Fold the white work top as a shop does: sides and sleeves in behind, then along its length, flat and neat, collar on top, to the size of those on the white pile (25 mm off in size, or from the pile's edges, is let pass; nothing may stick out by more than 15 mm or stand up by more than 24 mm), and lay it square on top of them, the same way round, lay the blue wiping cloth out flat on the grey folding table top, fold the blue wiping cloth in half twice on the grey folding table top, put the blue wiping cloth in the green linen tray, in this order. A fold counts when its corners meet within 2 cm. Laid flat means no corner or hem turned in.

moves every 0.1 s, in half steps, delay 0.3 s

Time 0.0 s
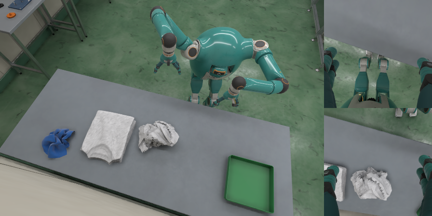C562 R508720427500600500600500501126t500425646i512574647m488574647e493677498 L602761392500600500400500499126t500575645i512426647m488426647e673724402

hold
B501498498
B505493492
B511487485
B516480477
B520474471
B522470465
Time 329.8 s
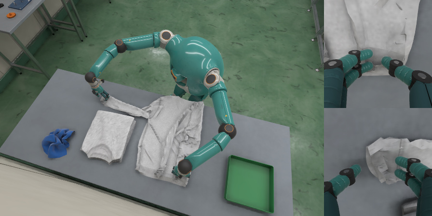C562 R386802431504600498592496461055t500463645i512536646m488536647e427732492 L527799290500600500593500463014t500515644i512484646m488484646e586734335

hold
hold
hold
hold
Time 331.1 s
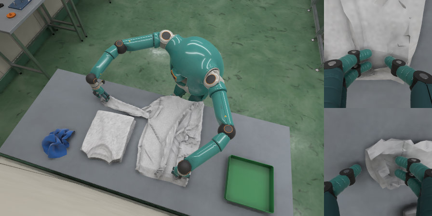C562 R386804431504600498592496461055t500464645i512535647m488535647e427733491 L527802290500600500593500463020t500519646i512482646m488482647e586735335

R501500502501500502500t500508500i500492500m500492500 L495500489
Rt500501500i500499500m500498500 L495500489
R500502500501500502500t500507499i500494499m500494499 L495500489
R502502499t500512496i500490497m500490497 L497500488
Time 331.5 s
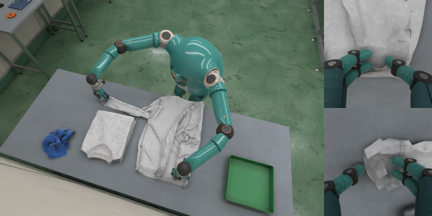C562 R386804431503600499592497461043t500469645i512529646m488529647e428733491 L526802288500600500593500463020t500519646i512482646m488482647e584736335

R502500499501500502500t500516495i500487497m500487497 L497500488
R502500499499500503500t500512496i500490497m500489497 L497500488
R502500499499500503500t500508498i500492499m500492498 L495500489
R500500500501500502500t500505499i500494499m500494499 L496500491
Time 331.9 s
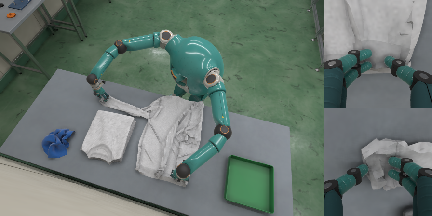C562 R387805431502600499592498461027t500478644i512522646m488522646e427733491 L525802285500600500593500463020t500519646i512482646m488482647e581737335

R500500500t500504500i500495500m500495500 L497500492
Rt500504500i500496500m500496500
Rt500504500i500496500m500496500
Rt500504499i500495499m500495499
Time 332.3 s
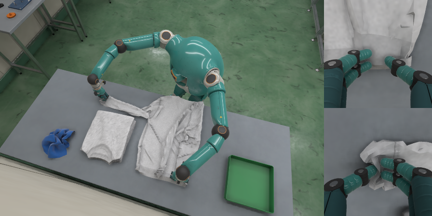C562 R387805431500600500592500461003t500491640i512511643m488511643e427733492 L524802283500600500593500463020t500519646i512482646m488482647e578737335

Rt500505499i500495499m500495499
Rt500506498i500495498m500494498
Ri500495498
Rt500506498i500494498m500494498
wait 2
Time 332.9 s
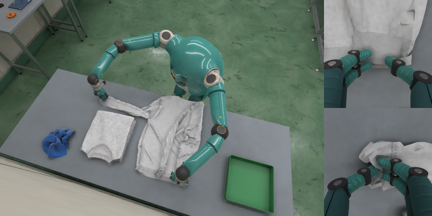C562 R387804431500600500592500461000t500494642i512507644m488507644e427733492 L524802282500600500593500463020t500519646i512482646m488482647e577737335

Rt500507497i500493498m500493498 L499502503
L502504506
L504506509
Rt500508497i500493497m500492497 L503506508
L500504500
R500502500 L497502492
Rt500508496i500492497 L495502489
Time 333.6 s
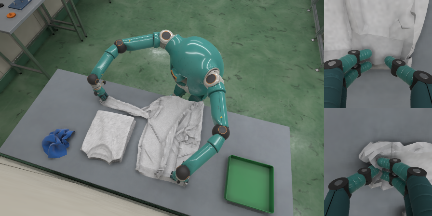C562 R387804431500600500592500461000t500494642i512507645m488507645e427733492 L524803284500600499593500463020t500519646i512482646m488482647e579737335

L494502487
L494502487m500499500
Rt500509496 L494500487
Rm500492497 L495500486
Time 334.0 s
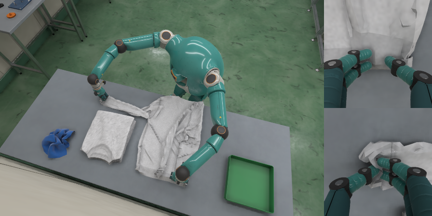C562 R387804431500600500592500461000t500494643i512507645m488507645e427733492 L524803282500600500593500463020t500519646i512482646m488482647e577738335

L494502487
L496502491
L497500492i500499501
Rm500491496
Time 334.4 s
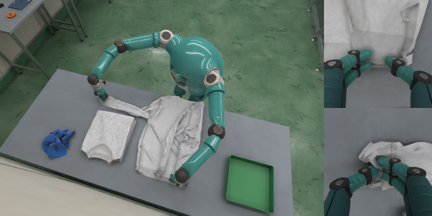C562 R387804431500600500592500461000t500495643i512507645m488506645e427733492 L523803280500600500593500463020t500519646i512482646m488482646e573739335

hold
hold
L500502500
R502496499 L500500500
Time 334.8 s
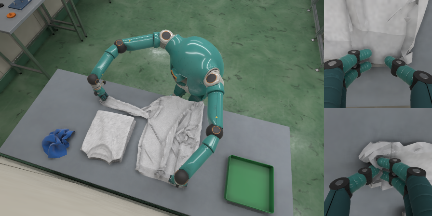C562 R387804431500600500592500461000t500495643i512507645m488506645e427733492 L522803278500600500593500463020t500519646i512482647m488482646e570739335

R506482494499500503500 L500496500
R513462487498498504500 L500492500
R518442480496498505500i500491497 L500486500
R520432477494500506500 L500482500
R522428475493500504500 L500482500
R523428477493498504500 L500484500i500500499
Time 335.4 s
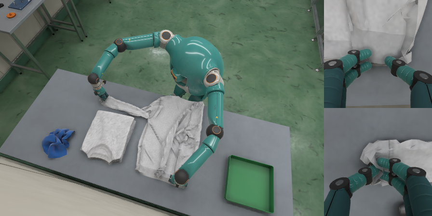C562 R388800429499600499592501462000t500495643i512507645m488506645e427730493 L522802279500600500593500463020t500519646i512482647m488482646e571738335

R525428476494498506500 L499482498
R523428477494498506500t500510495 L499482498
R525428476493498504500 L500482500
R525428476493498504500 L503482501
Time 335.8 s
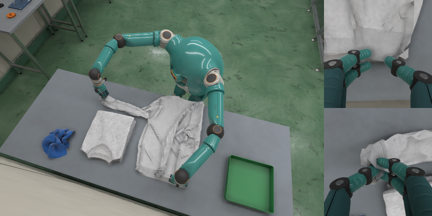C562 R393785424495600495593503462000t500495643i512506646m488505645e427723495 L522799279500600500593500463021t500519646i512482647m488482646e571737335

R522428475494500506500e509460496 L500482500
R523428477494500506500i500491496 L500482500e500486500
R526430475494498506500 L506482501
R533432473493498504500 L512480499500502500500t500502500i500498500m500498500
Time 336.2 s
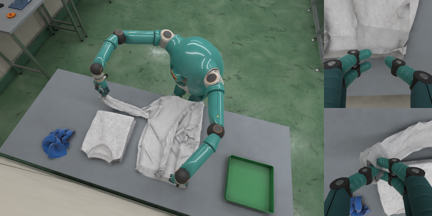C562 R398770419490599490593505463000t500495643i512506646m488505645e428715496 L522795278500600500593500463021t500519646i512482646m488482646e571735335

R539446472491498504500 L520486501502506499500
R544444468489496505500 L526480499500508500500t500504499i500496500m500496500
R545446467489496505500 L532478500500510500500t500503500
R549450465487496506500 L537478501500512500500t500505500i500496500m500495500
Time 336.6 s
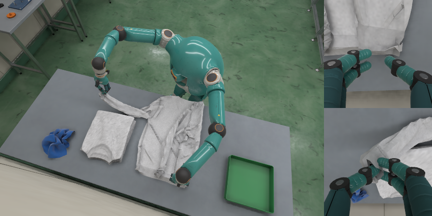C562 R404755414486598485593508464000t500495643i512506646m488505645e431707494 L523791278500600499593500462021t500520646i512481646m488481647e573732335

R550452464486498505500 L537480501500512500500m500497500
R550450464488498503500 L537480501500510500500t500505500i500495500m500495500
R548450463488496503500 L534480501500510500500t500503500m500497500
R549450465487496506500 L536480503502510499500t500504500i500495500m500495500
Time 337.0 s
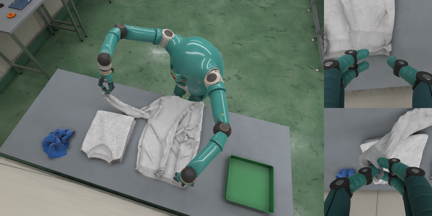C562 R414743406483596476594509466000t500495643i512506646m488505645e433702493 L530786279500600499589500455030t500524646i512477646m488477647e580730335

R550450466487496506500 L537480501502510499500m500497500
R550450466486496505500 L537478501500512500500t500504500i500496500m500495500
R551454465488496503500 L537478501500512500500i500497500m500497500
R554456466488496503500 L538478503500510500500t500503500i500497500m500497500
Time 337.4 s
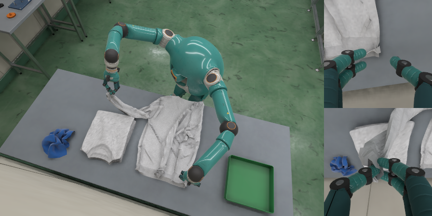C562 R424732398480592467594509467000t500495643i512506646m488505645e435698490 L538782279500600500586499449039t500529646i512472646m488473647e587727335

R555460468488498503500 L537480504500510500500
R561466469489498502500 L537482504497512499500
R565472471492496498500 L538482506496512501500t500501500
R568476471492496498500 L538482506496510501500
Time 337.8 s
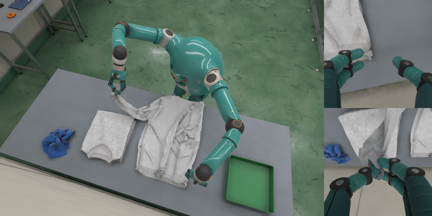C562 R435722391478588458595509469000t500495643i512506646m488505645e438693486 L546777280500600499581499442047t500533646i512469646m488468647e594723336

R569480473492496498500 L538482506496510501500
R570480472492496498500 L538482506496512501500
R570482472492496498500 L537484509494512499500
R567482474492496498500 L534486508494510499500
